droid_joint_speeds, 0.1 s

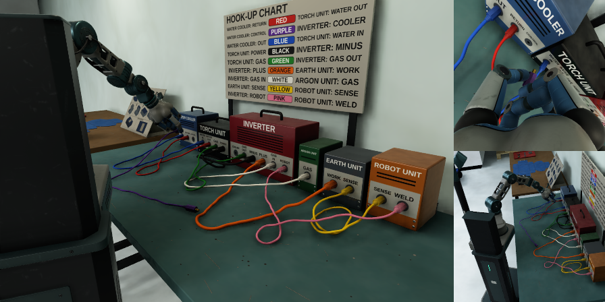R joints -29 64 42 88 21 13 110, 611 -354 125, 24 -60 -77, -92 -38 1, 12, tips 0 -13 156, -12 0 129, 0 18 157, 24 0 97. Torso joints 597. Base. Camera -663 -192 391, 92 -28 -28, -30 -95 -2

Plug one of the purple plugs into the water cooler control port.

[0.34, -0.51, 0.52, -0.60, 0.18, 0.24, 0.10, 1.00, 0.000, 0.000, 0.000, 0.000, 0.000, 0.000, 0.000, 0.000, 0.000, 0.000, 0.000, 0.000, 0.000, 0.000, 0.000, 0.00]
